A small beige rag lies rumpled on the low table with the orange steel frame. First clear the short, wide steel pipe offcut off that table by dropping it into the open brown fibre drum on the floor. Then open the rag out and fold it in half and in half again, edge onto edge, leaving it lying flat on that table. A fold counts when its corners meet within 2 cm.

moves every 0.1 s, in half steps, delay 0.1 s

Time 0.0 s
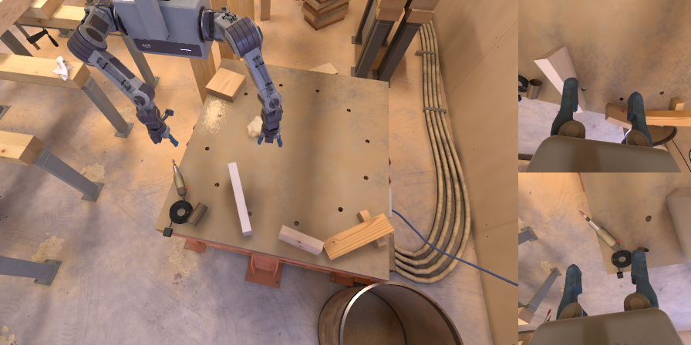C563 R404732401500600500599500484072e370635429 L512733401500600500599500485072e491623419

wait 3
R500498500e498502502 L500498500e498500504
Re496504504 Le495502508
Re495506506 Le493504511
Re495508508 Le493506513
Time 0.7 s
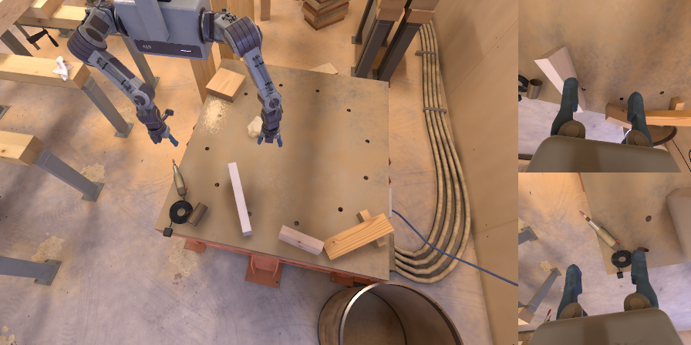C563 R404732401500600500599500484072e370636429 L512733401500600500599500485072e491623419

Re495510508 Le492506515
Re493512509 Le490508517
Re493514509 Le488510519
Re493516511 Le488512521
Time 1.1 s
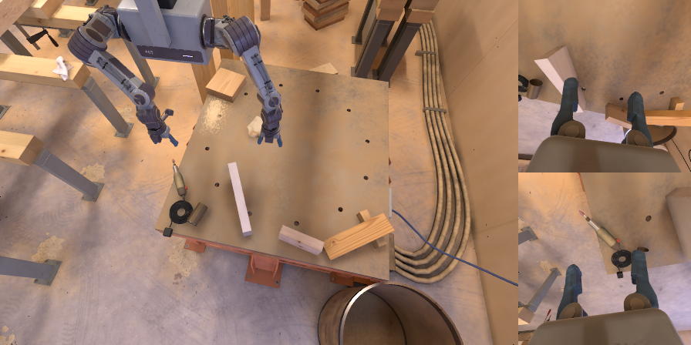C563 R404732401500600500599500484072e368638430 L512733401500600500599500485072e489625422

Re493516513 Le488514523
Re492518515 Le485516525
Re494520516 Le485518527
Re494520518 Le485520527
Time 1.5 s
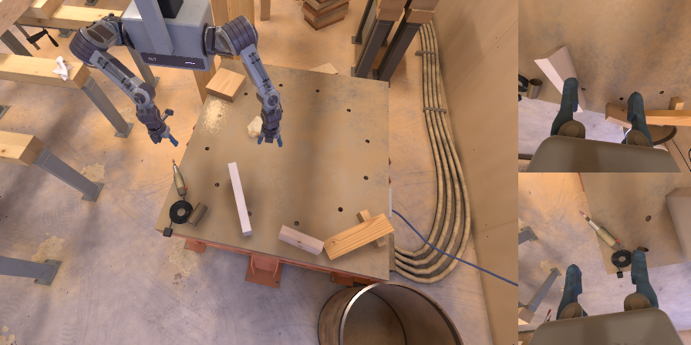C563 R404732401500600500599500484072e367641433 L512733401500600500599500485072e487627427

Re494522518 Le485520527
Re494522518 Le485522527
Re494524518 Le485524527
Re496524518 Le485526527
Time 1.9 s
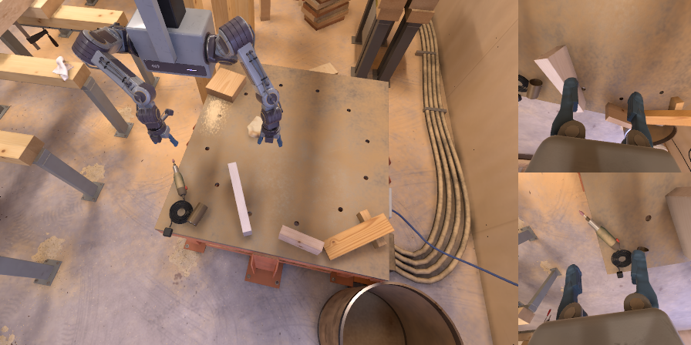C563 R404732401500600500599500484072e366644436 L512733401500600500599500485072e484631431

Re496526518 Le485526527
Re498526518 Le487528527
Re498524516 L500502500e489526525
R500502500e499520514 Le490522521
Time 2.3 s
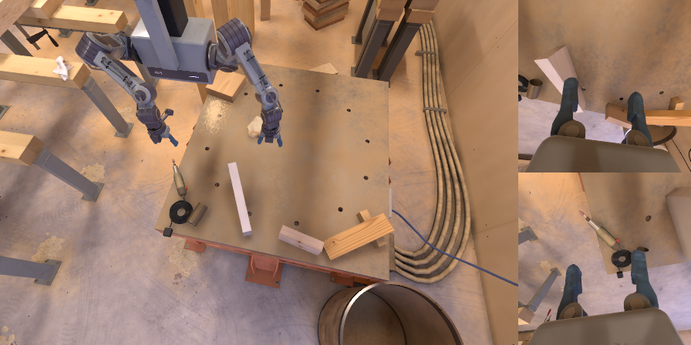C563 R404732401500600500599500484072e365648439 L512733401500600500599500485072e482635436

Re501518510 Le492518515
Re501514508 Le493516511
hold
R500502500 L500502500
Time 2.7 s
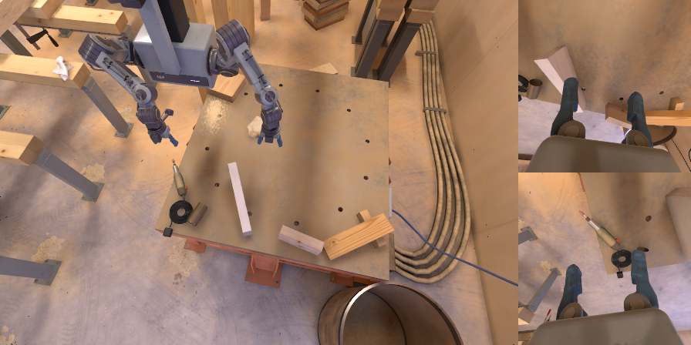C563 R404732401500600500599500484072e365650440 L512733401500600500599500485072e481638438

hold
hold
B501500498
B508501488
B520503471
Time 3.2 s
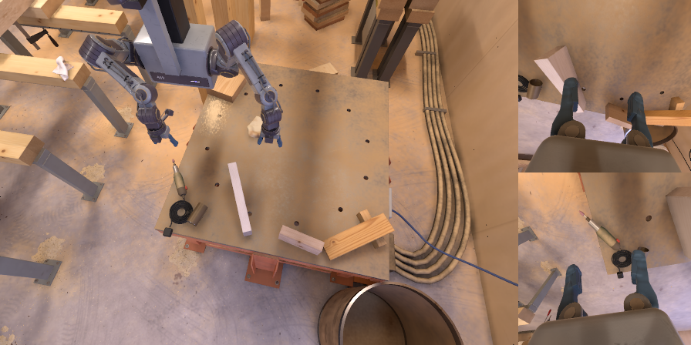C563 R403732401500600500599500483072e365651440 L511733399500600500599500483072e480638436

B532504454
B539504442
B543504437
B542504437
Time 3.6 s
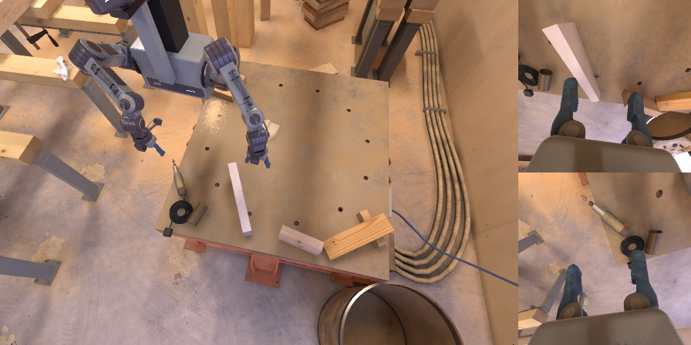C563 R387732388500600500595500467072e356651433 L494733368500600500595500468072e469638411

B538504444
B529503456
B518502473
hold
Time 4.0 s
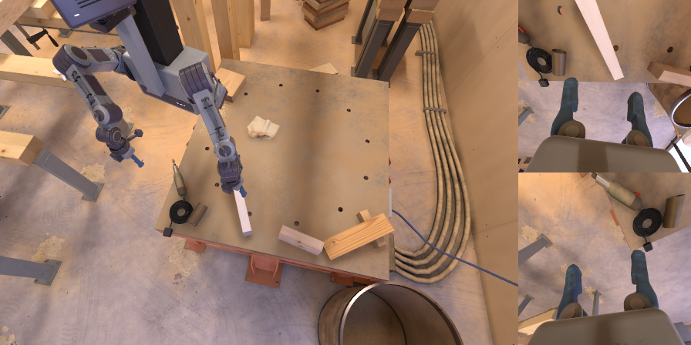C563 R372732379500600500590500455072e348651429 L476733346500600500590500456072e458638394

hold
hold
hold
hold
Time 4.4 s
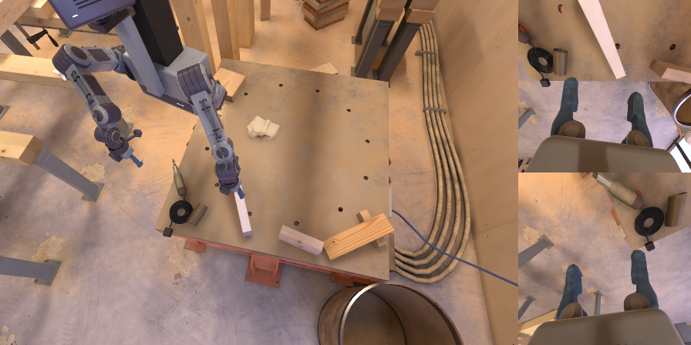C563 R372732380500600500589500455072e347651429 L475733346500600500589500455072e456638392

hold
hold
R482506520 L470520501
R460510542 L438542502
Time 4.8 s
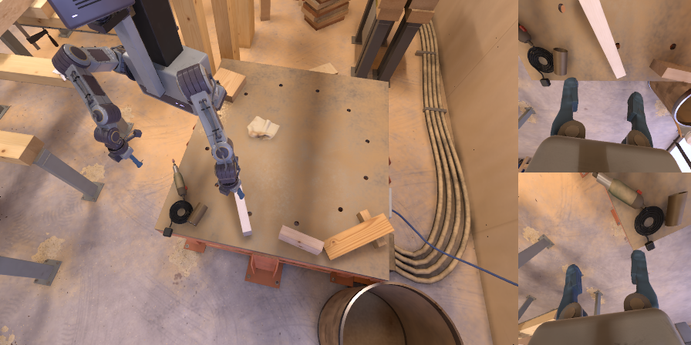C563 R371732380500600500589500455072e346651429 L474734346500600500589500455072e456638391

R441514562 L409562505
R432516572 L397570506500502500500
R430518577 L395574506
R426520579 L397580506
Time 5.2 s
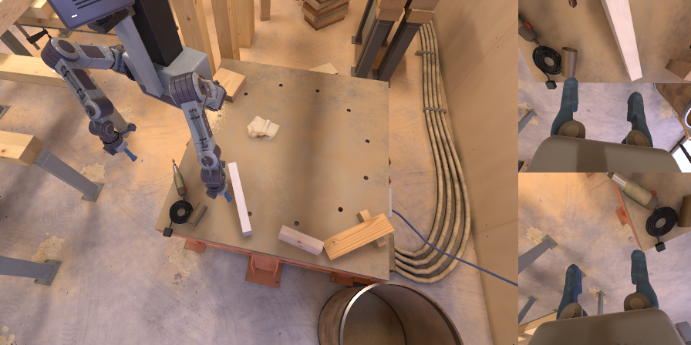C563 R361735391500600499589500455072e335648436 L458745347500600500589500455072e449643386

R421520585 L399586506
R419522588 L405592505
R416522592 L413598505
R414522594 L419600504
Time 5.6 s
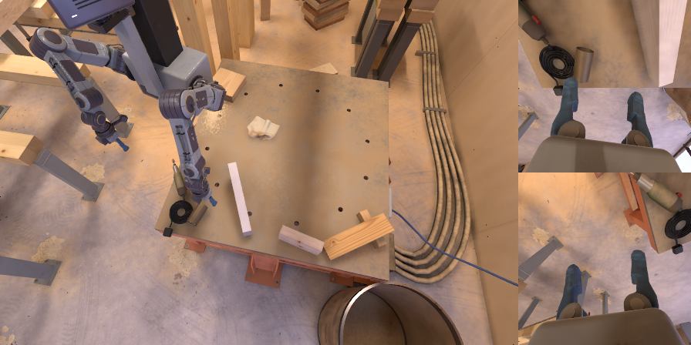C563 R347738406500600499589500455072e322647447 L442760347501600500589500454072e440652379

R419522588e434512578 L427594505
R430520577e443514571 L437582504500502502500
R455514550 L460556502
R477506524
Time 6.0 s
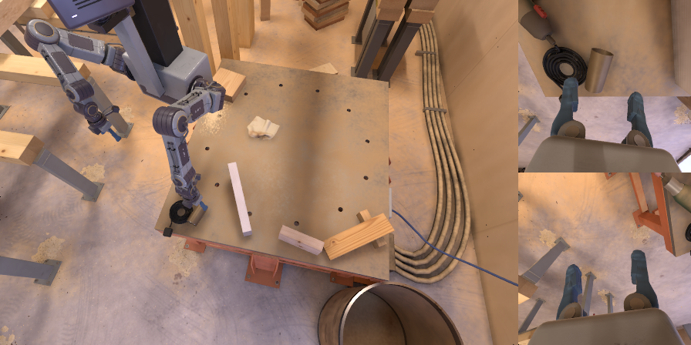C563 R336741418500600499589499455072e314648457 L432774348500600501589500454072e434662375

L496508498498500500500
hold
hold
hold
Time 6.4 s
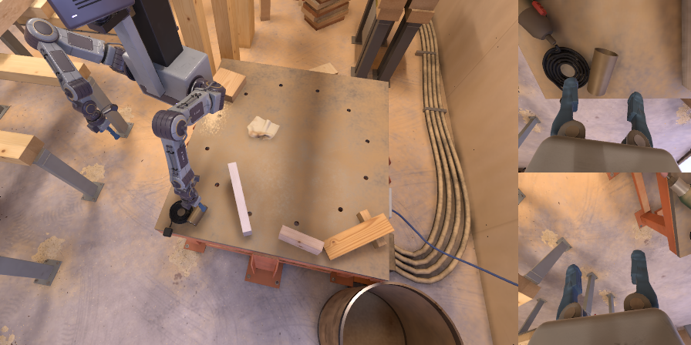C563 R334742420500600500589500455072e312649460 L431776348500600500589500454072e433665374

L494532495
R500500500 L491566489
L489590489
L489596491
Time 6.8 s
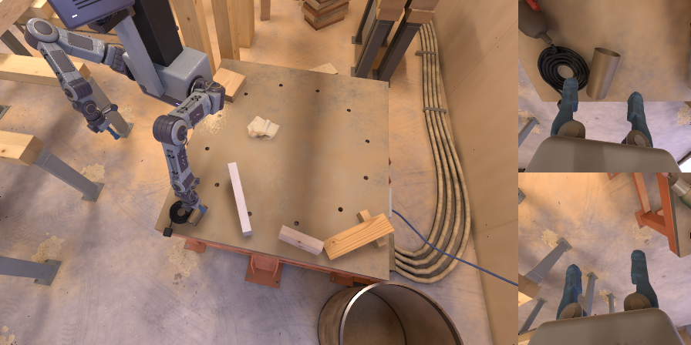C563 R334742420500600500589500455072e312649459 L430782347500600500589500454072e432669372

L492586495
L496574498
L498558498
L500546500
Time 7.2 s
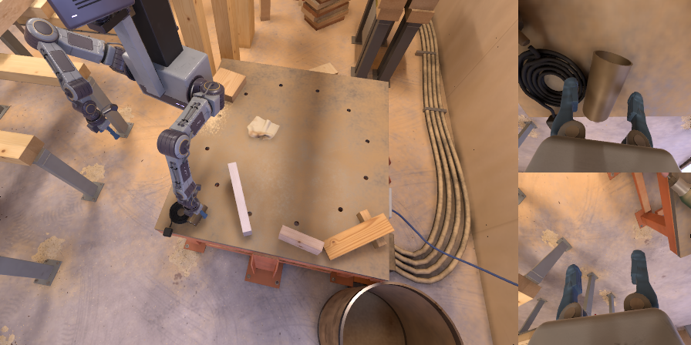C563 R334742420500600500589500455072e312649460 L428798346500600501589500454072e431685368

L500530500
hold
hold
L500500500500500500460
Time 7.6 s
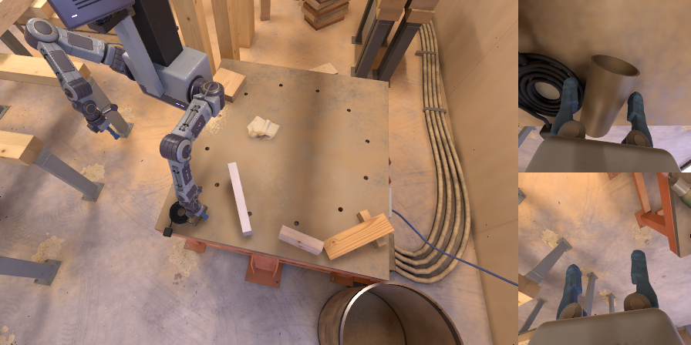C563 R334742420500600500589500455072e312649459 L428801346500600500589500454072e431689368

L500500500500500500460
L500500500500500500460
L500500500500500500460
L500500500500500500460
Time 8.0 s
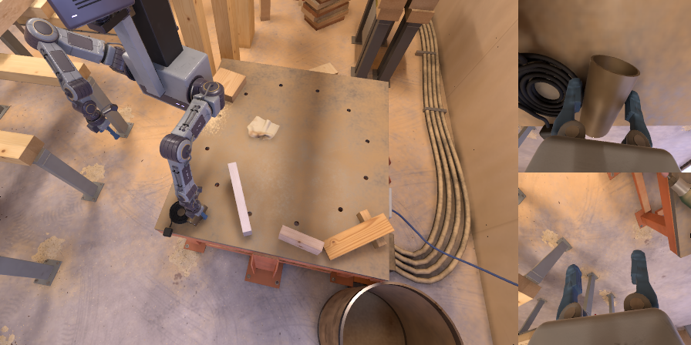C563 R334742420500600500589500455072e312649459 L428801346500600500589500454058e431689368

L500500500500500500460
L500500500500500500490
L500500500500500500490
L500500500500500500490
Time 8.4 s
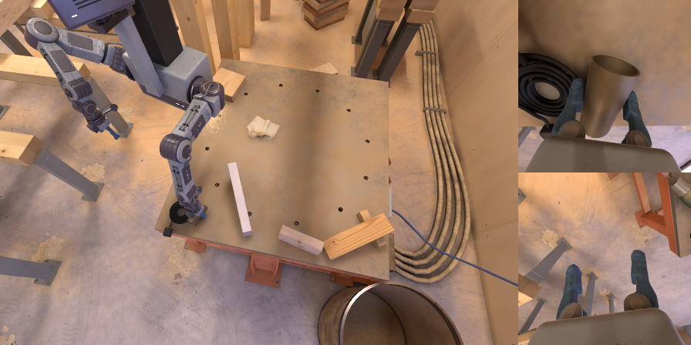C563 R334742420500600500589500455072e312649460 L428801346500600500589500454054e431689368

hold
hold
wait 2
L500462498
L500426500
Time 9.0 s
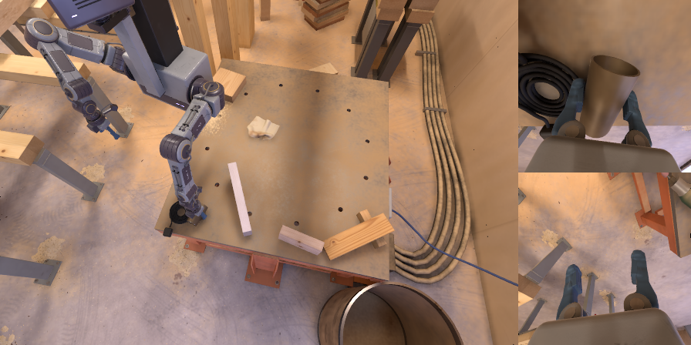C563 R334742420500600500589500455072e312649459 L428800346500600500589500454053e431688368

L502392500
L503380506
L510376519
L517378534
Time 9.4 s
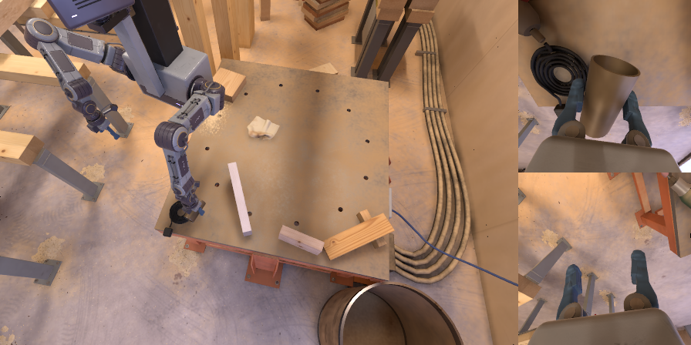C563 R334742420500600500589500455072e312649459 L429781347500600500589500454053e432670372

L524382545
L527388553
L527396553
L525410549
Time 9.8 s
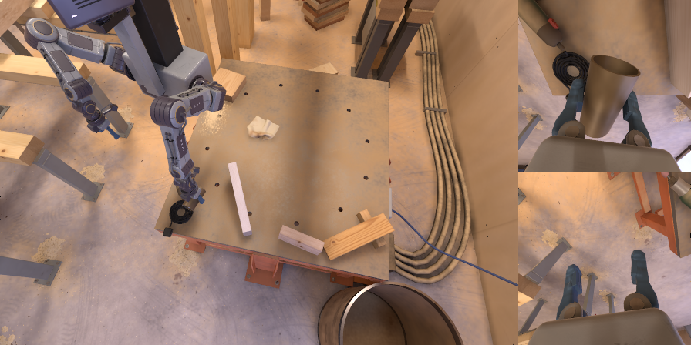C563 R334742420500600500589500455072e312649459 L433764354500600499589500454053e434656379

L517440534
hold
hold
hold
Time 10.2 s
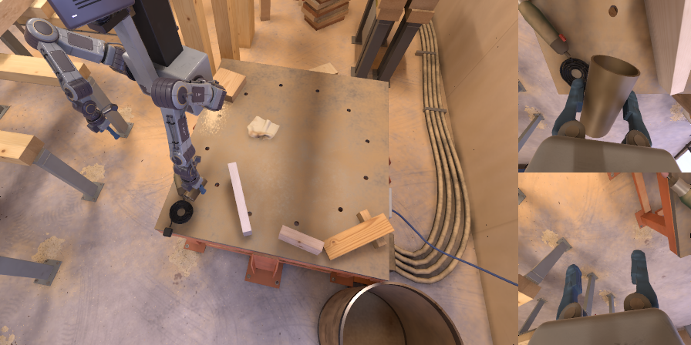C563 R334742420500600500589500455072e312649460 L435755359500600500589500454053e437645388

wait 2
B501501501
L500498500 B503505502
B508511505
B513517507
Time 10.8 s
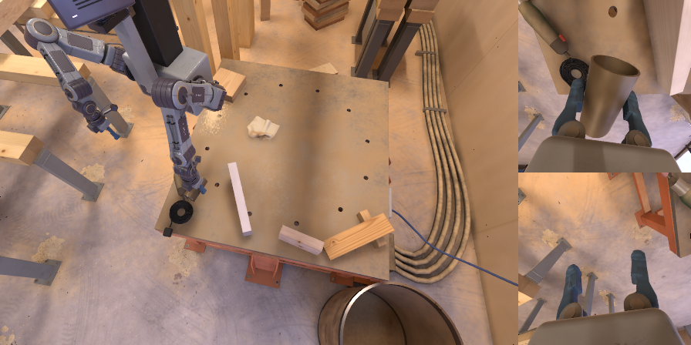C563 R334742419500600500589500455072e312649458 L436755359500600500589500454053e438645387

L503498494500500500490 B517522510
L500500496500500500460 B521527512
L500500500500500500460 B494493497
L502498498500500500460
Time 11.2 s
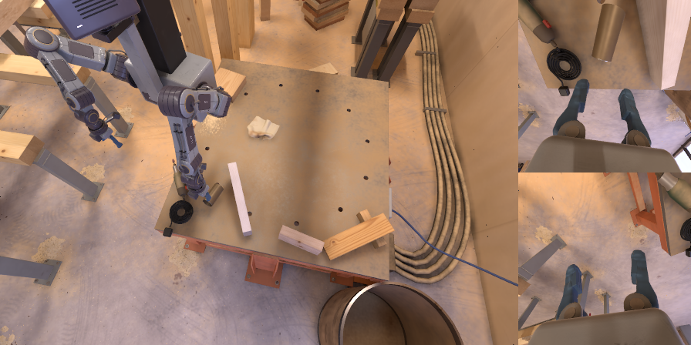C563 R342742405500600500591500458072e317649447 L445754347500600500590500457038e444645379

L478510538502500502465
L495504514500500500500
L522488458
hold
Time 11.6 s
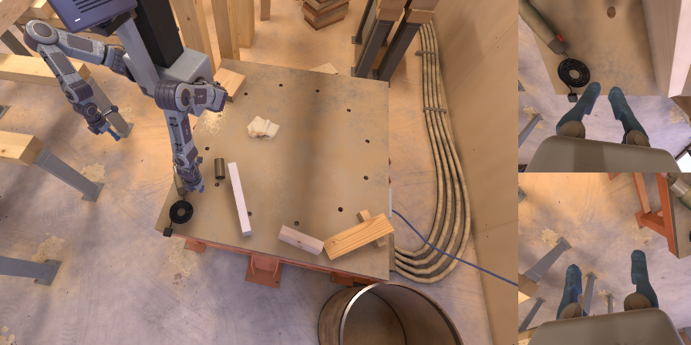C563 R338742413500600499590499456072e315649453 L440754354500600499589499455004e441645383

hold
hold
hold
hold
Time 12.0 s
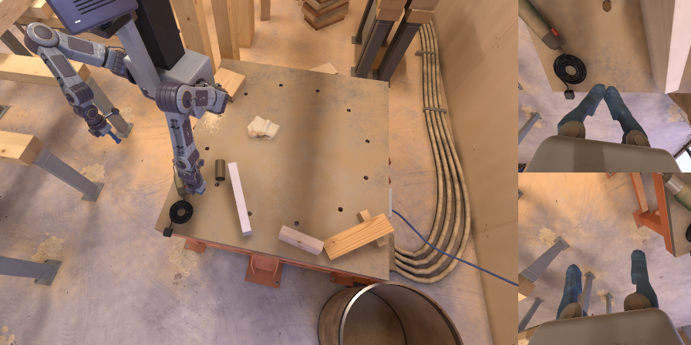C563 R337742413500600500590500456072e315649453 L440755354500600500589500455000e441645383

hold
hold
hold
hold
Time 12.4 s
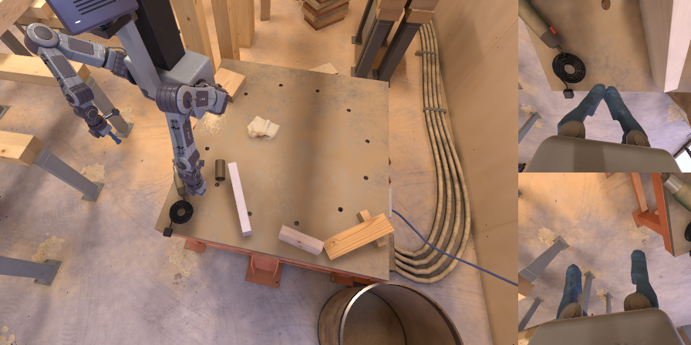C563 R337742414500600500590500456072e315649452 L440755354500600500589500455000e441645383

hold
L507518533506490497514
L513534566513478491527
L521548595517468488500
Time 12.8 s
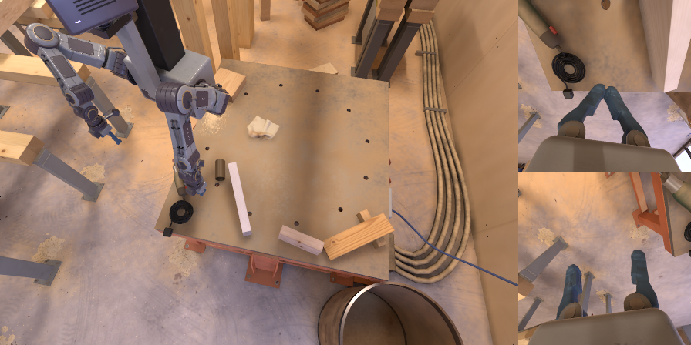C563 R338742413500600500590500456072e315649452 L440755355500600501590500456000e441645383

L523554609520462486533
L525556615522460486500
L525558615522460486530
L525556615523462486500
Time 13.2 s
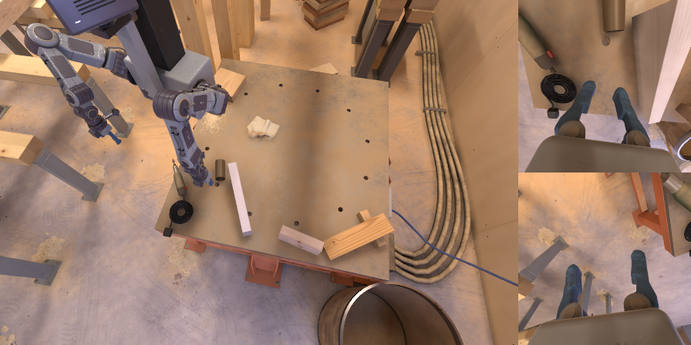C563 R338742413500600500590500456072e315649452 L444765375507599514598496478035e437652378

L523556615523462486526
L522550605521464488500
L519542590517470490500
L512526558511480493500
